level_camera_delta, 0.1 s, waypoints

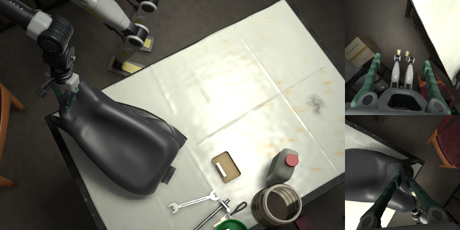R -375 1301 470, -13 95 -28, -91 -1 41, 1. L 158 1148 1115, 0 100 0, -28 0 -96, 124. Camera 1541, 0 95 31, 100 0 0

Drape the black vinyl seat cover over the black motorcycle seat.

R472544511501500503499 L500500500
